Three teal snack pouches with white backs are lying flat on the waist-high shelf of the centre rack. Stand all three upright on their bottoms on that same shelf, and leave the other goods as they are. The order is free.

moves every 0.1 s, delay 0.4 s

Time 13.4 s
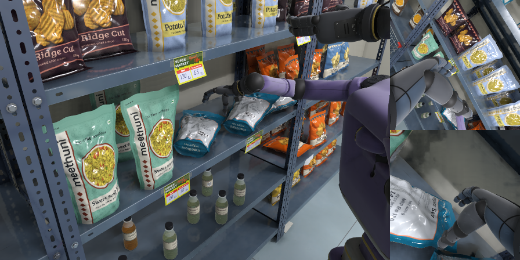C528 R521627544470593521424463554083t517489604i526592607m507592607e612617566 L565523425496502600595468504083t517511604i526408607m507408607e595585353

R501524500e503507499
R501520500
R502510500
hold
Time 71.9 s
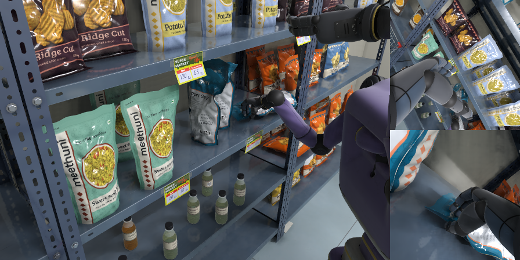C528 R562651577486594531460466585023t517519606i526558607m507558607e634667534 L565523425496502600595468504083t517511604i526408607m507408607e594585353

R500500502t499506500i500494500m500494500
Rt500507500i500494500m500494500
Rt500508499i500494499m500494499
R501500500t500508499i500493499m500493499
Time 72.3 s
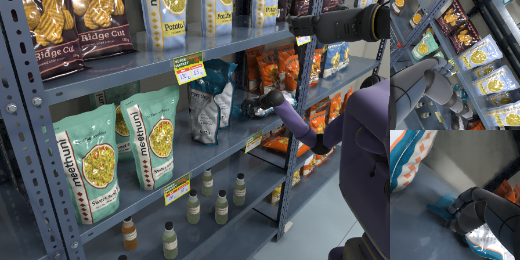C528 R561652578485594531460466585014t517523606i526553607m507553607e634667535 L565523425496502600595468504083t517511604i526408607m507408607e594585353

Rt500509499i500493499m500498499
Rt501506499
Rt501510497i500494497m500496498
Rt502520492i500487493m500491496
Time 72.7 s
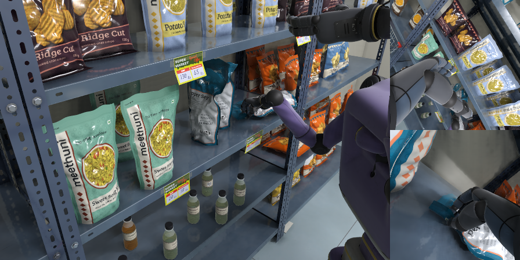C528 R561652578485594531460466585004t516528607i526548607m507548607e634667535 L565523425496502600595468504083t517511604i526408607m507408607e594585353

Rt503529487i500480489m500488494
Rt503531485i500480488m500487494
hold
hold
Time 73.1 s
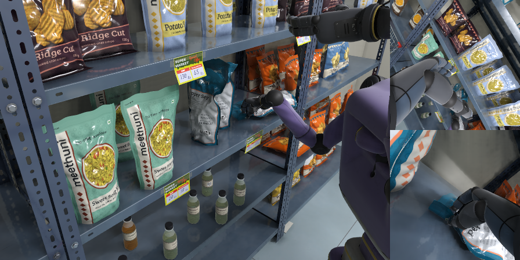C528 R561652578486594531460466585001t517530607i526546608m507546608e634667535 L565523425496502600595468504083t517511604i526408607m507408607e594585353

hold
hold
hold
hold
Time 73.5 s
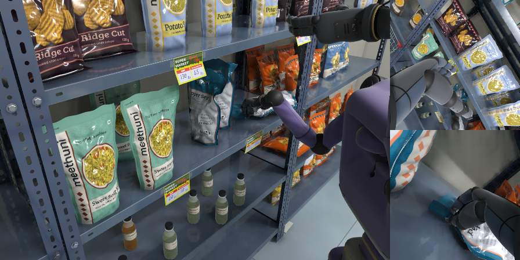C528 R561652578486594531460466585000t518532606i526546607m507546607e634667535 L565523425496502600595468504083t517511604i526408607m507408607e594585353

hold
hold
hold
hold
hold
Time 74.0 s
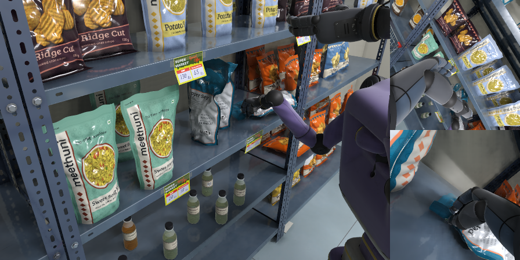C528 R561652578485594531460466585000t517532606i526545607m507545607e634667535 L565523425496502600595468504083t517511604i526408607m507408607e594585353

hold
hold
hold
hold
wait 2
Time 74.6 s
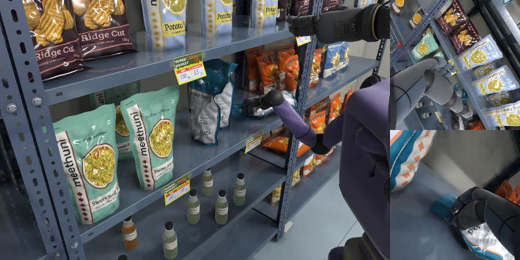C528 R561652578485594531460466585000t517532606i526545607m507545607e634667535 L565523425496502600595468504083t517511604i526408607m507408607e594585353

hold
hold
hold
hold
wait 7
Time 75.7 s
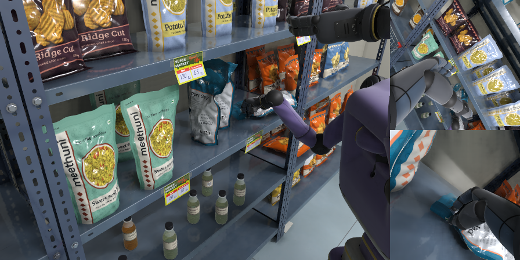C528 R561652578485594531460466585000t516532606i526545607m507545607e634667535 L565523425496502600595468504083t517511604i526408607m507408607e594585353

hold
Ri500480488
hold
hold
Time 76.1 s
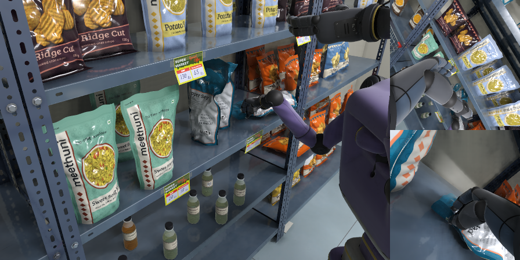C528 R561652578485594531460466585000t516533606i526545607m507545607e634667535 L565523425496502600595468504083t517511604i526408607m507408607e594585353

hold
Rt504529486
hold
hold
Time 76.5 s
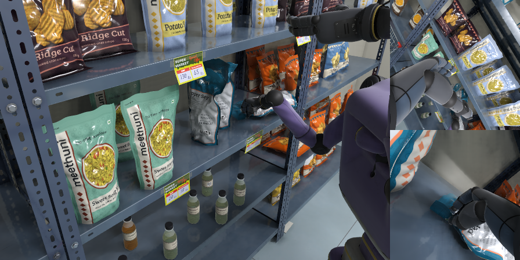C528 R561652578485594531460466585000t516532606i526545607m507545607e634667535 L565523425496502600595468504083t517511604i526408607m507408607e594585353

R500494502499500503500
R500487504497500505500
R500480506496500508500
R499474508495500511500
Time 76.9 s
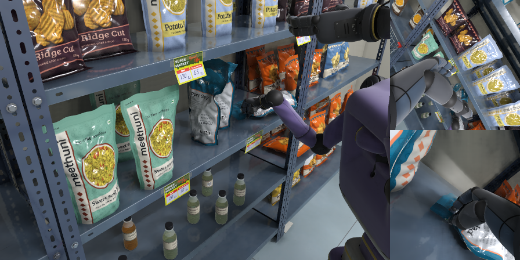C528 R561652578485594531460466585000t517532606i526545607m507545607e634667535 L565523425496502600595468504083t517511604i526408607m507408607e594585353

R499468510494500514500e488491506
R499464511493500516500
R499462512493501517500
R498462511493501517500
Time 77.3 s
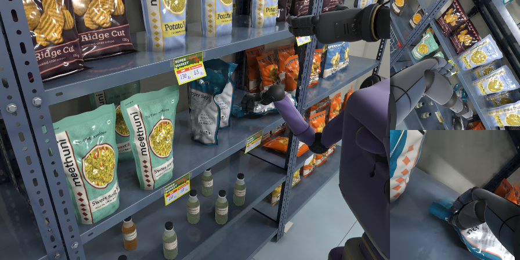C528 R560646580477594526463466587000t517533606i526545608m507546608e632666535 L565523425496502600595468504083t517511604i526408607m507408607e594585353

R498463510493500517500
R499464510493500517500
R500465509493501517500
R499467509494501517500m500487493
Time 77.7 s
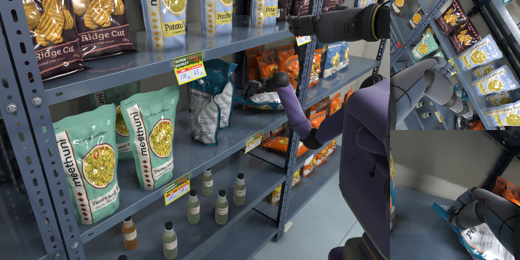C528 R558632585455588517472468590000t516532606i526544607m507545607e626662537 L565523425496502600595468504083t517511604i526408607m507408607e595585353

R499468509494501518500
R499470508494501518500
R499471507494501518500
R500473507494501517500
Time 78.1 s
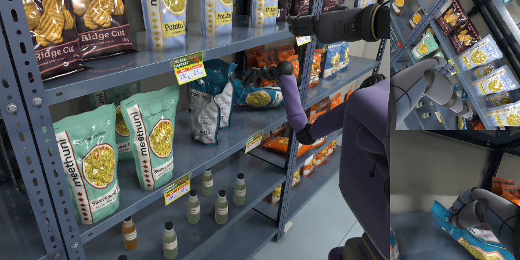C528 R557617589434575509480471594000t517532606i526546608m507546608e618656538 L565523425496502600595468504083t517511604i526408607m507408607e595585353

R500474507494501517500
R499476506494501518500t506531485
R499478506494502518500
R500480505495502518500e495498492
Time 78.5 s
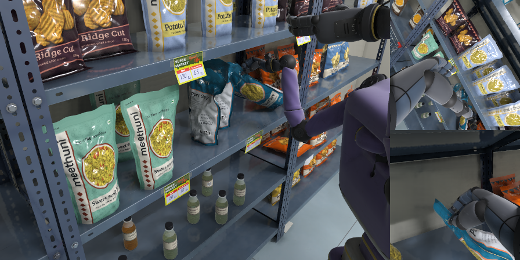C528 R555604593417555504489476596000t515531606i526545607m507545607e613652536 L565523425496502600595468504083t517511604i526408607m507408607e595585353

R500483505495502518500t506530486e501502497
R499485504495502518500i500477486e504505500
R499487504495502518500e508508502
R499489503495502518500e507508499
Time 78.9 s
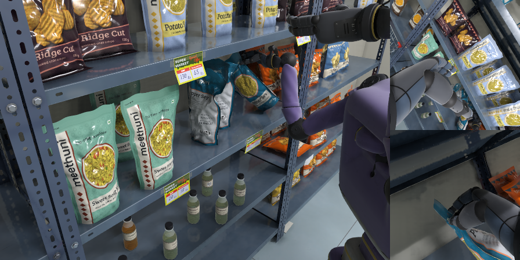C528 R554594596405532502497483598000t514532606i526547609m507547609e608648533 L565523425496502600595468504083t517511604i526408607m507408607e595585353

R499491503496502518500e507508497
R499493502496502518500m500483491e509510498
R499495501496502518500e510511498
R500497501497502517500e509510497
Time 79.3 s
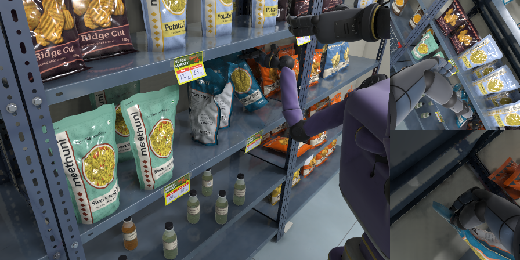C528 R553588598400506504504491599000t512534605i526549609m507549609e610650533 L565523425496502600595468504083t517511604i526408607m507408607e595585353

R500501501498501511500
R501504500
hold
R502499499
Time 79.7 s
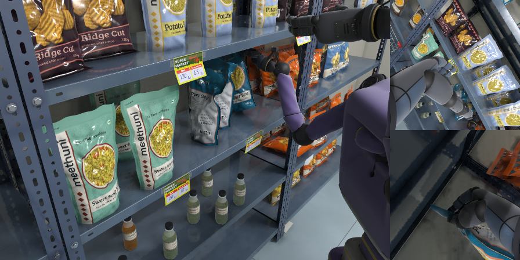C528 R552586600402480508509498600000t519534606i526549609m507549609e614654533 L565523425496502600595468504083t517511604i526408607m507408607e595585353

hold
Rt500529486
hold
hold
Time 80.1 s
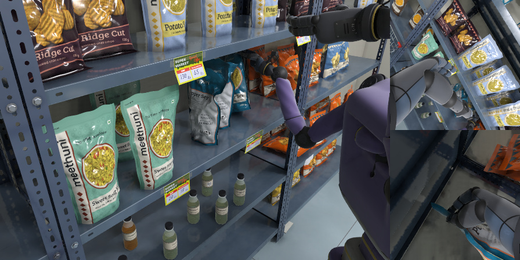C528 R552587600404473509509500600000t521533606i526548609m507548609e616657531 L565523425496502600595468504083t517511604i526408607m507408607e595585353

hold
hold
hold
hold
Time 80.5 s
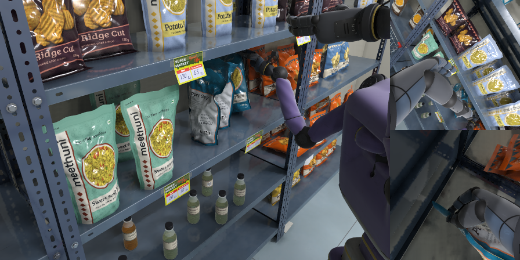C528 R552587600404474509509500600000t521533606i526548609m507548609e616657531 L565523425496502600595468504083t517511604i526408607m507408607e595585353

hold
hold
hold
Rt502531485
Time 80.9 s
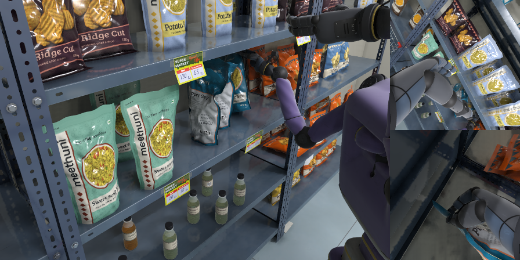C528 R552587600404474509509500600000t520532607i526547608m507547608e616657531 L565523425496502600595468504083t517511604i526408607m507408607e595585353

hold
hold
hold
Rm500487493
hold
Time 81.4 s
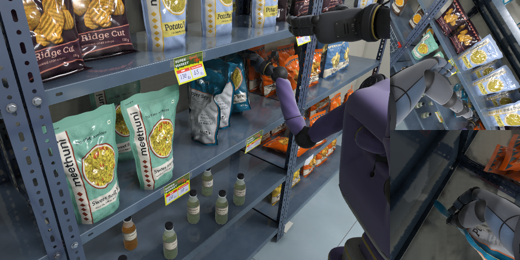C528 R552587600404474509509500600000t518530607i526546608m507546608e616657531 L565523425496502600595468504083t517511604i526408607m507408607e595585353

Ri500480488
hold
Rt507532485
hold
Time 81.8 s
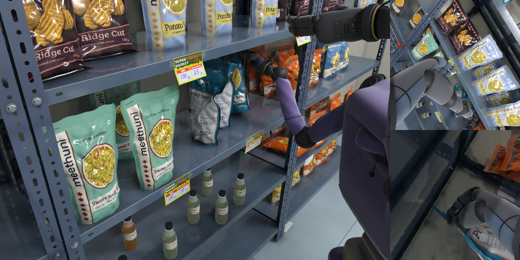C528 R552587600404474509509500600000t516530607i526545607m507545607e616657531 L565523425496502600595468504083t517511604i526408607m507408607e595585353

hold
Ri500482489
Rm500490495
hold
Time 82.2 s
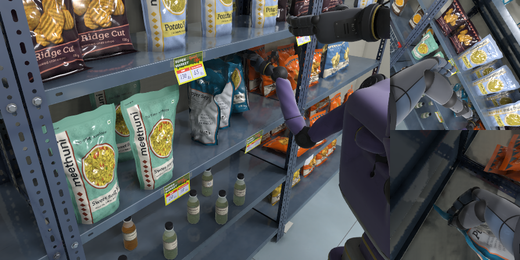C528 R552587600404474509509500600000t515529607i526544607m507544607e616657531 L565523425496502600595468504083t517511604i526408607m507408607e595585353

hold
hold
hold
hold
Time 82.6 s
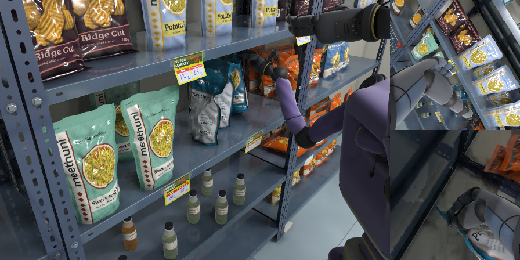C528 R552587600404474509509500600000t516529607i526544607m507544607e616657531 L565523425496502600595468504083t517511604i526408607m507408607e595585353

hold
hold
hold
hold
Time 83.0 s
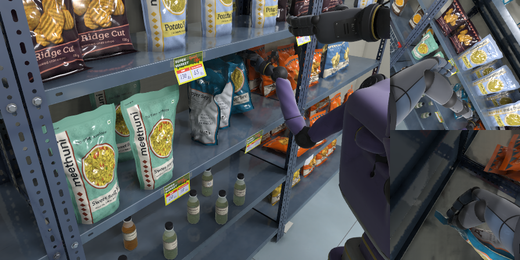C528 R552587600404474509509500600000t516531607i526542606m507542606e616657531 L565523425496502600595468504083t517511604i526408607m507408607e595585353

hold
hold
hold
hold
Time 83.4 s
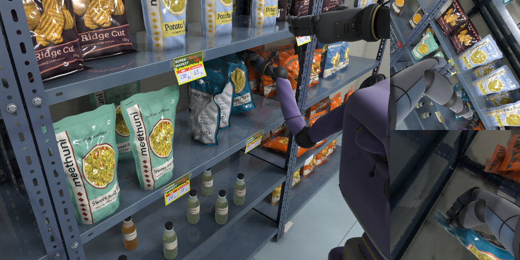C528 R552587600404473509510500600000t515533606i526544607m507544607e616657531 L565523425496502600595468504083t517511604i526408607m507408607e595585353

hold
hold
R502504498505500503500
R503509496509500506500
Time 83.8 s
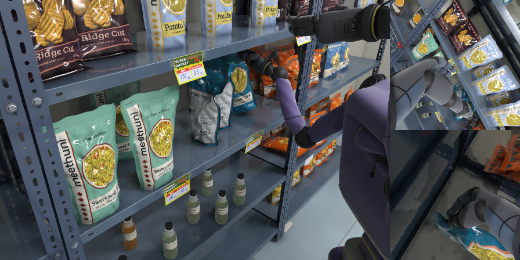C528 R552587600404473509509500600000t515531606i526541606m507541606e616657531 L565523425496502600595468504083t517511604i526408607m507408607e595585353

R507509491509500506500
R510506485507500505500
R511504481506500504500
R511503481505499504500
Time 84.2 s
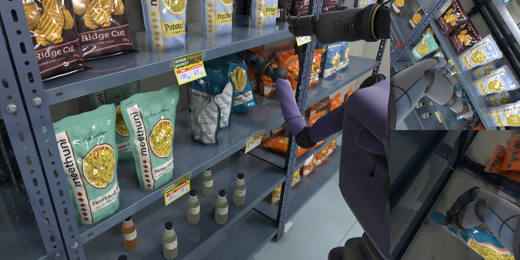C528 R552588600404472508509497600000t517529607i526543607m507543607e617658531 L565523425496502600595468504083t517511604i526408607m507408607e595585353

R512503482505499504500
R512504482505500504500
R512504483505500503500
R512504483506500503500
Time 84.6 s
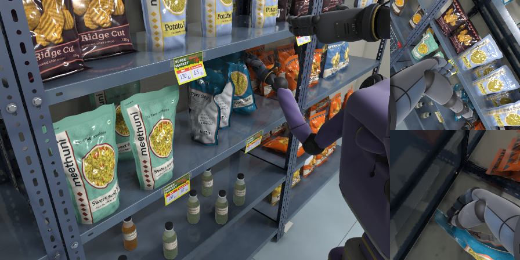C528 R555591594407464505511486598000t518531607i526543607m507543607e625664528 L565523425496502600595468504083t517511604i526408607m507408607e595585353

R512505483506500504500
R512506483505500504500
R512507483505500504500
R511506484505500504500
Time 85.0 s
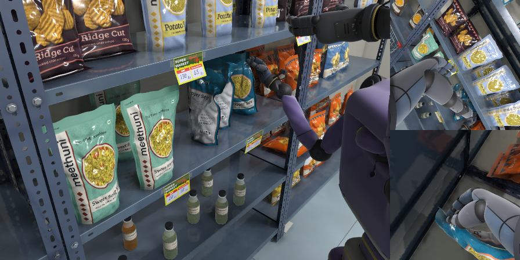C528 R560593587409459502511479597000t520532606i526543607m507543607e631669524 L565523425496502600595468504083t517511604i526408607m507408607e594585353

R507503491
hold
R501500500501499500500
hold
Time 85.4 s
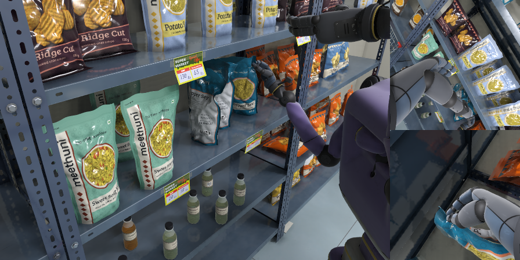C528 R565596579411454498513472595000t521534606i526544607m507544607e639673519 L565523425496502600595468504083t517511604i526408607m507408607e594585353

R501499500500500500500
hold
hold
Rt501526487
